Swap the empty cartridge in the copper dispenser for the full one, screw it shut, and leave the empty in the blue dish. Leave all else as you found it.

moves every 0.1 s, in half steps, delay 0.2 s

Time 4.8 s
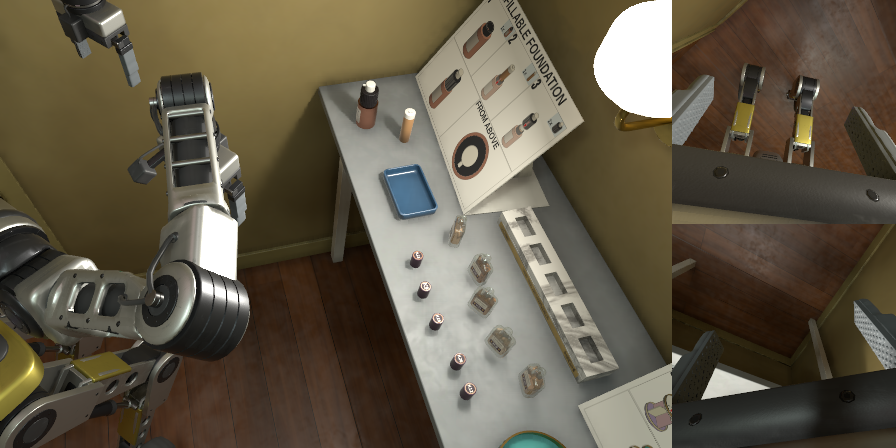C556 R460681379500600500417500556110e473626308 L410671441500600500583500444110e338616444

hold
B500500497
B500500490
B500500481
B500500471
B500500461
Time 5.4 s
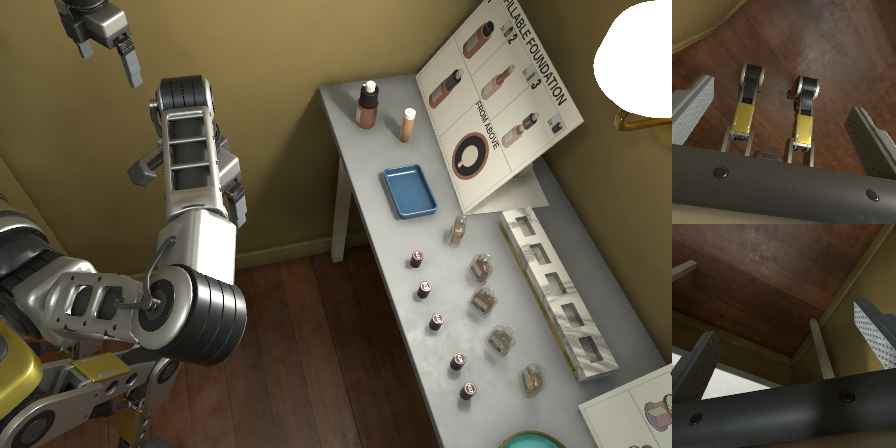C556 R461681376500600500419500558110e471626304 L412671440500600500581500442110e340616445

R500500498 L502500498 B500500452
B500500445
R502500498 B500500438
B500500432
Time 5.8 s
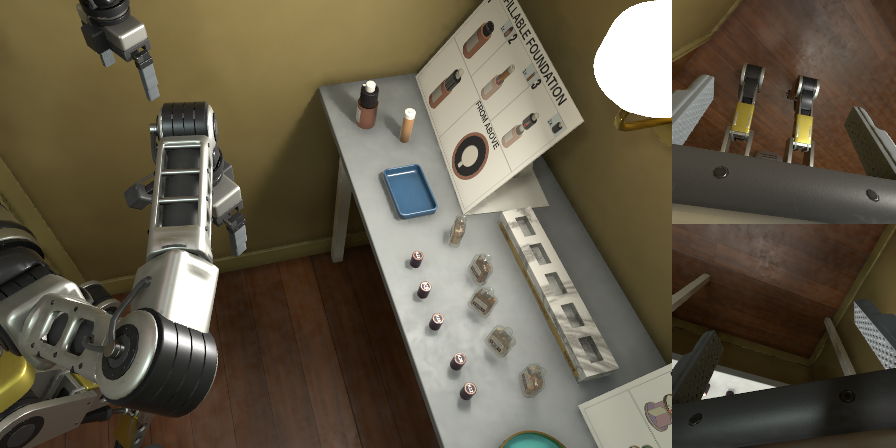C556 R463681362500600500427500569110e464626290 L424671432500600500573500431110e353616447

B500500427
L502500500 B500500423
B500500420
B500500418
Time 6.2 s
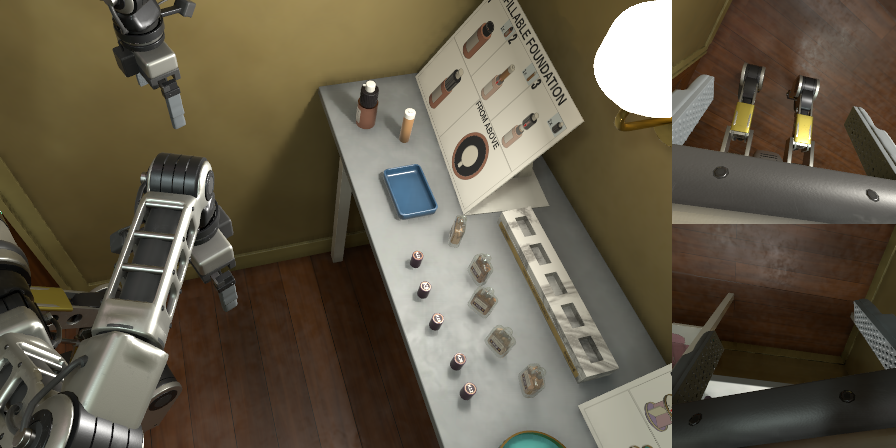C556 R463681340500600500444500583110e448627269 L440671417500600500557500417110e374616447

B500500418
B500500419
B500500421
B500500424
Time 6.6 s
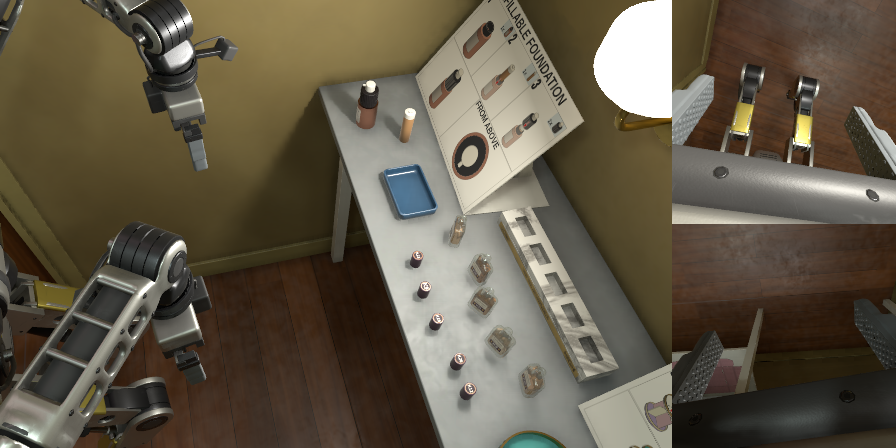C556 R457681316500600500465500594110e426627251 L453671396500600500535500406110e397616441

B500500429
B500500435
B500500441
B500500448
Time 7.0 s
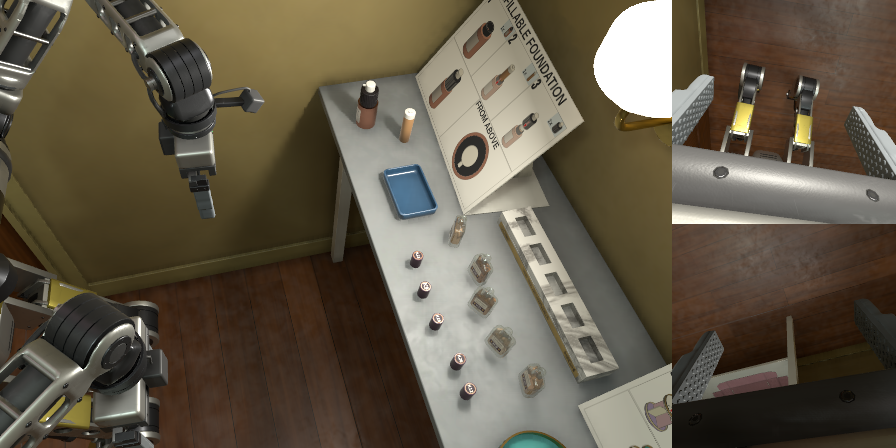C556 R447681297500600500486500599110e403627240 L461671376500600500514500401110e415616431

B500500457
L498500502 B500500466
R500500502 B500500475
B500500484
